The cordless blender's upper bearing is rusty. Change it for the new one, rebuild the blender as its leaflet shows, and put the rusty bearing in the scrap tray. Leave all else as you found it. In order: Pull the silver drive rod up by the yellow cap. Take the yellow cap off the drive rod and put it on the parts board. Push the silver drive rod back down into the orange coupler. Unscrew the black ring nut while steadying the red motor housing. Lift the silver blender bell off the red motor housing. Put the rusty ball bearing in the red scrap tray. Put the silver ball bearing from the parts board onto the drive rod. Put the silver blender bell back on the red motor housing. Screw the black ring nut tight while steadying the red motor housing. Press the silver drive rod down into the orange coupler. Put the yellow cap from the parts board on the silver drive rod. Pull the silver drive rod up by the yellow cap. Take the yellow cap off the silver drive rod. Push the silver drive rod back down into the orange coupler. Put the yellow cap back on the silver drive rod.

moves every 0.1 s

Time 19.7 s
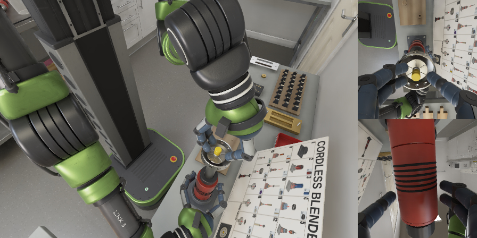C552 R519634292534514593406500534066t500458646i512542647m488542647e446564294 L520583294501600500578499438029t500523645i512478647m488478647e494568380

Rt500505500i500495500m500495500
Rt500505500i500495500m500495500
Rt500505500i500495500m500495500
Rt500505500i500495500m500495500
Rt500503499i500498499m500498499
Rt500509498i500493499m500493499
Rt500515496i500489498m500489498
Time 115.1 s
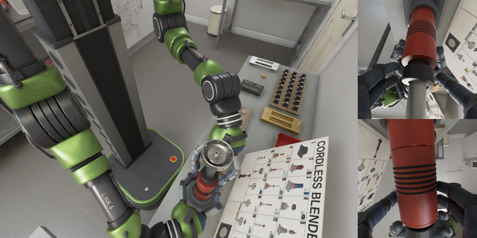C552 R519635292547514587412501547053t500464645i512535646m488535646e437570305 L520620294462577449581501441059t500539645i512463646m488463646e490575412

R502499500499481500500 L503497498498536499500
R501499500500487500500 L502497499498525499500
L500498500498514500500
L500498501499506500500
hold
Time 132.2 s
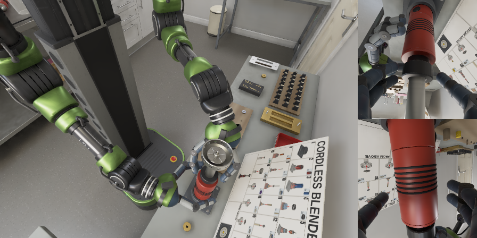C552 R518635293596514524475500597092t500445645i512554647m488554646e406573338 L520618295477577440593499462059t500539645i512462647m488462647e488575416

R498494500499496501500 L511482528
R497488499498492502500 L513477533501500500500
R497482497498487503500 L514473535503502498500
R496478495498483505500 L515470534506503496500
R495474494497480507500 L514468528510504494500
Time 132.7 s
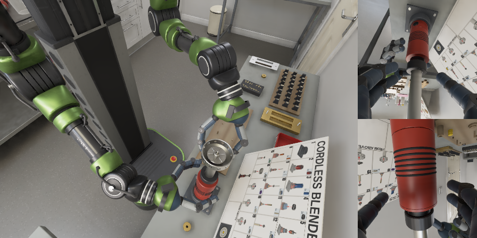C552 R517629292591518538461502592092t500445645i512554647m488554646e408573339 L526608308477579443592498461059t500539645i512462647m488462647e485574423

R494472494497478508500 L512466521514506492500
R495469494495478510500 L510465514516507491500
R497466495493479512500 L509465511518508490500
R499463496491481514500 L508466509519508489500
R500461497489482514500 L508466509519508489500
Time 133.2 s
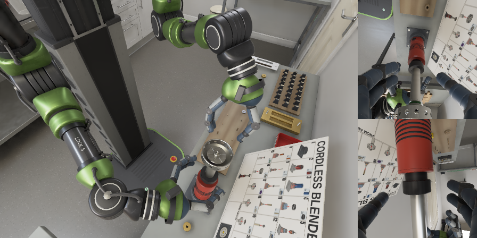C552 R516616291573534559437502577092t500445645i512554647m488554646e412574337 L530595314484592465587497451059t500539645i512462647m488462647e488575416

R501459497488483514500 L507465509519509489500
R502459498487483514500 L507466509519509489500
R503460499486484514500 L506466508518508489500
R504462499486486514500 L506468507517508490500
R504466501486489514500 L505473506515506491500
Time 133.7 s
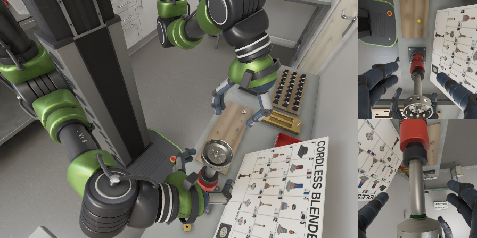C552 R517601290551558564421501561092t500445645i512554647m488554646e417575331 L533583318496599490581498441059t500539645i512462647m488462647e494574402

R504472503486492513500 L504479506512505493500
R503477504486496511500 L503486505508503495500
R503482505487498510500
R503484506487499509500 L500496502
R504486507488499509500
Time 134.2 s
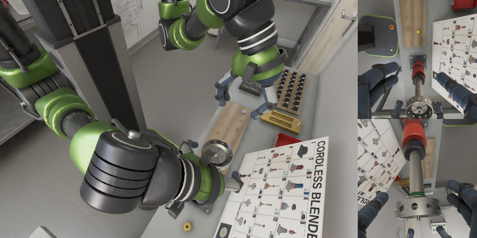C552 R518593291538576554418500557092t500445645i512554647m488554646e420575327 L534578319501600500578499438059t500539645i512462647m488462647e496573396

R504487507488500509500
R504488506488500509500
R503488506488500508500
R503489505489500507500
R502492505493500506500
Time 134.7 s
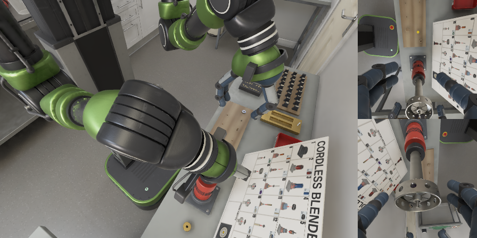C552 R519589292528587541418500557092t500445645i512554647m488554646e423575325 L534578319501600500578499438059t500539645i512462647m488462647e496573396

R501495503496500503500
hold
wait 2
Lt500501501i500499500m500499500
Lt500507503i500493502m500493502
Lt500517503i500483502m500483502
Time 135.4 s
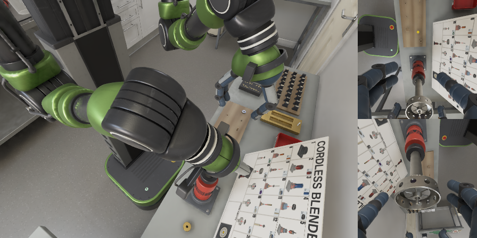C552 R519588293527588539418500557092t500445645i512554647m488554646e424575325 L534578319501600500579499438063t500541646i512461647m488461647e496573396

Lt500529501i500472501m500472501
Lt500528498i500472498m500472498
Li500483498m500482498
Lt500509498i500489498m500489498
Lt500504499i500495499m500495499
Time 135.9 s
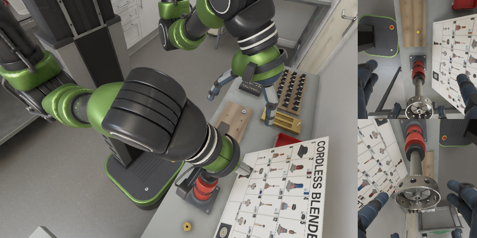C552 R519588293527588539418500557092t500445645i512554647m488554646e424575325 L534578319501600500579499438126t500573646i512429647m488428647e496573396

hold
Rt500505500i500495500m500494500
hold
Rt500505500i500495500m500494500
Rt500505500i500495500m500494500
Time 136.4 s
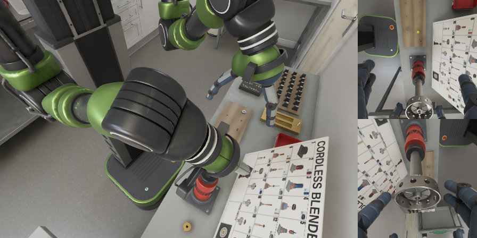C552 R519588293527588539418500557082t500450645i512549647m488548646e424575325 L534578319501600500579499438126t500575646i512426647m488426647e496573396

Rt500505500i500495500m500494500
Rt500505500i500495500m500494500
Rt500505500i500495500m500494500
Rt500505500i500495500m500495500
Rt500505500i500495500m500495500
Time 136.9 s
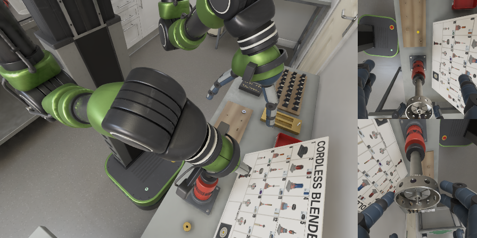C552 R519588293527588539418500557067t500457645i512542647m488540646e424575325 L534578319501600500579499438126t500575646i512426647m488426647e496573396

Rt500505500i500495500m500495500
Rt500505500i500495500m500495500
Rt500499500i500495500m500500501
Rt500506500m500496500
Rt500515498i500490499m500489499
Rt500524495i500484497m500483497
Rt500523495i500483497m500482497
Rt500523495i500481497m500480497
R499496501m500480496
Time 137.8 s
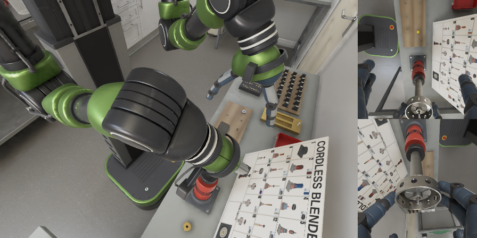C552 R519589293527588539418500557060t500462645i512539647m488538647e424575325 L534578319501600500579499438126t500575646i512426647m488426647e496573396

R499494501
R499491501
R499491501
R499493501
R499495501
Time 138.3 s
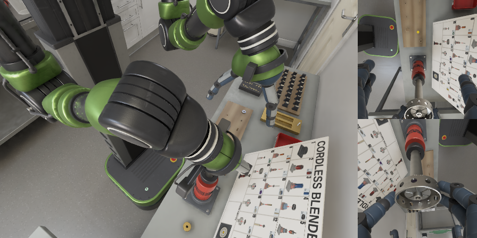C552 R519586293527588539418500557060t500462645i512539647m488538647e425574324 L534578319501600500579499438126t500575646i512426647m488426647e496573396

hold
hold
hold
R499492501 Lt500498500i500501500m500502500
R499486501 Lt500490500i500510500m500510500
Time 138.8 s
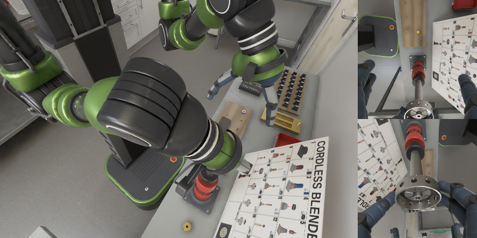C552 R519585293527588539418500557060t500462645i512539647m488538647e425574324 L534578319501600500579499438126t500574646i512427647m488428647e496573396

R499481501 Lt500488500i500512500m500511500
R499479501 Lt500489499i500511499m500511499
R499476501 Lt500489499i500510499m500510499
R499473501 Lt500489500i500511500m500511500
R499467501 Lt500488500i500512500m500512500
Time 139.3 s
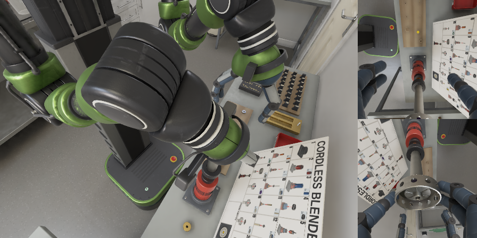C552 R519576293527588539418500557060t500462645i512539647m488538647e429574322 L534578319501600500579499438092t500555645i512446647m488446647e496573396

R499461501 Lt500487499i500512499m500512499
R500456501 Lt500488495i500512495m500512495
R500455501 Lt500488490i500512490m500512490
R500455501 Lt500487485i500513485m500514485
R499455501 Lt500488489i500511489m500512489
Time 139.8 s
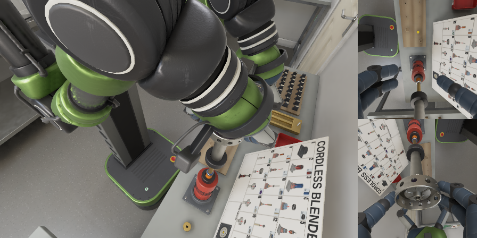C552 R519560293527588539418500557060t500462645i512539647m488538647e438572316 L534578319501600500579499438051t500535634i512467634m488467634e496573396

R499454501 Lt500489493i500511493m500511493
R497456499 L498500499t500500499i500499500m500499500
R492465490 L493500491t500494497i500505498m500504498
R486475479 L486501480t500498499i500501499m500501499
R481486470 L479501467t500493497i500506498m500506498
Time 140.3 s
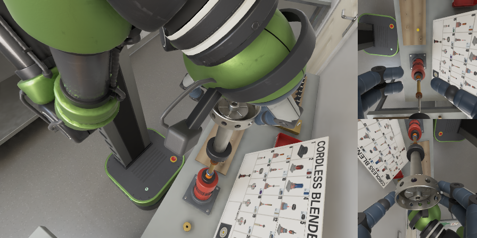C552 R518546290527588539418500557060t500462645i512539647m488538647e448568307 L533578317501600500579499438037t500527629i512473630m488473630e496572394

R478493465 L472502457t500498501i500503500m500503500
R477497463 L469502452t500498500i500502500m500502500
R476499463 L469501451t500494498i500504499m500504499
R476499463 L473500458t500500501i500500501m500500501
R477499464 L479500468i500500501
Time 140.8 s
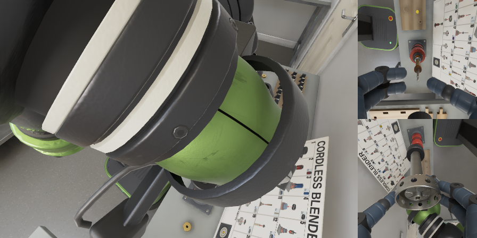C552 R508545273527588539418500557060t500462645i512539647m488538647e446566299 L521579297501600500579500438028t500522628i512477630m488477630e495569381

R479499468 L487500481
R482498474
R488498483
L499499501
hold
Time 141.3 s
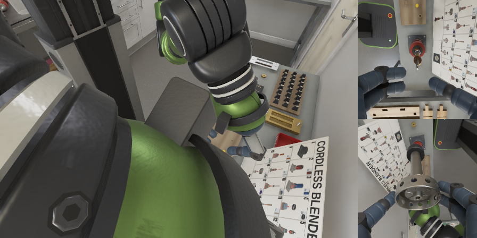C552 R503545264527588539418500557060t500462645i512539647m488538647e444565294 L519580293501600500579499438031t500524630i512476631m488476631e494567378

hold
hold
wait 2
R500498503
hold
hold
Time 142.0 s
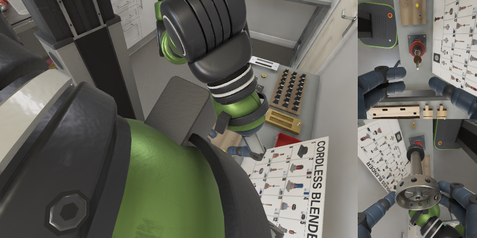C552 R503545264527588539418500557060t500462645i512539647m488538647e444565294 L519579293501600500579499438031t500524630i512476631m488476631e494567378

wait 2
L500500502
L500501502
L501509502
L501519502
L502528503
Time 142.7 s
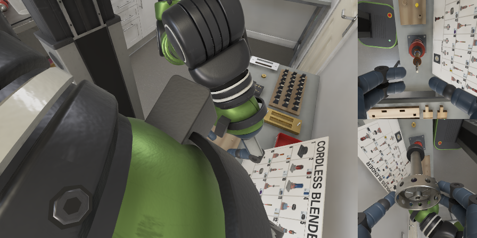C552 R503545264527588539418500557060t500462645i512539647m488538647e444565294 L519583293501600500579499438031t500524630i512476631m488476631e494568379

L502532503
L502534502
L501534502
L501532502
L501527502
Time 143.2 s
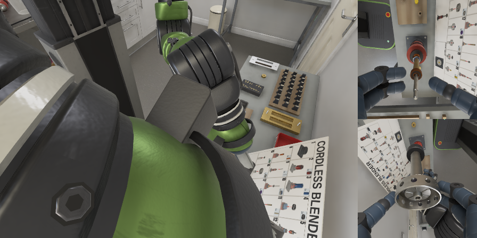C552 R503545264527588539418500557060t500462645i512539647m488538647e444565294 L520596293501600500579500438031t500524630i512476631m488476631e494570384

L501518502
hold
hold
hold
hold
Lt500496500i500504500m500505500
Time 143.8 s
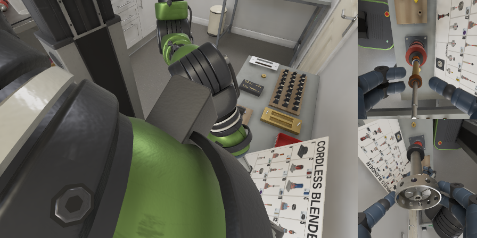C552 R503545264527588539418500557060t500462645i512539647m488538647e444565294 L520600293501600500579499438031t500524630i512476631m488476631e494570386

Lt500495500i500505500
Lt500495500i500505500m500505500
Lt500495500i500505500m500505500
Lt500495500i500505500m500505500
Lt500495500i500505500m500505500
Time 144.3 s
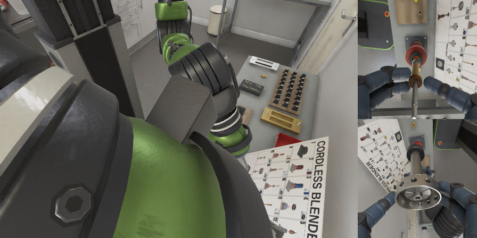C552 R503545264527588539418500557060t500462645i512539647m488538647e444565294 L520600293501600500579499438016t500517630i512484631m488484631e494570386

Lt500495500i500505500m500505500
Lt500495500i500505500m500506500
L500498501t500500499i500505500m500500499
L500492501t500498499i500501500m500502499
L500485501t500496498i500501499m500503498
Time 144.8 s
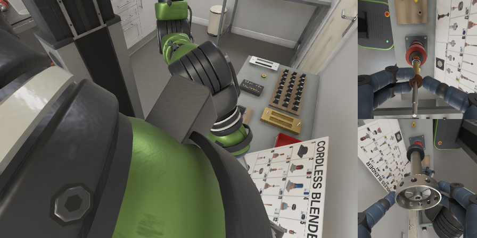C552 R503545264527588539418500557060t500462645i512539647m488538647e444565294 L520599293501600500579499438011t500515630i512488631m488486631e494570385

L500475501t500493497i500502498m500505498
L500469501t500495497
L499465502
L501464504
L511468512t500497498i500503498
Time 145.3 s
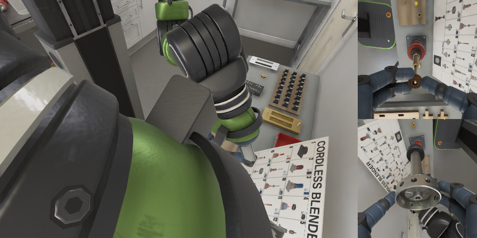C552 R503545264527588539418500557060t500462645i512539647m488538647e444565294 L520587293501600499578499438009t500513629i512488631m488486631e494569382

L524474523
L537484536
L546493545
L552503548500498500500
L555511547499495499500
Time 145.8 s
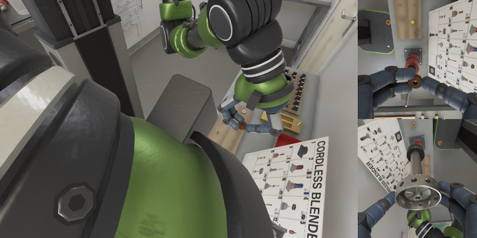C552 R503545265527588539418500557060t500462645i512539647m488538647e444565294 L536582308500600499579499439009t500514629i512488630m488486631e498571388

L556519544498492498500
R500499501 L556526540497489497500
L555532538496487497500
L554536536496485496500
L553537535495484496500t500495498
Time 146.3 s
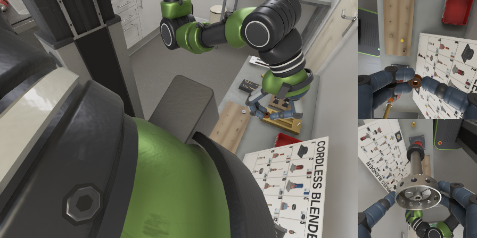C552 R503545264527588539418500557060t500462645i512539647m488538647e444565294 L558594323504600495588494453009t500514629i512488630m488486631e498573400

L553538533495484496500i500503498m500505497
L553539533495484496500
L553540532495484496500i500504498
L552542529495484495500
L552544525495484495500
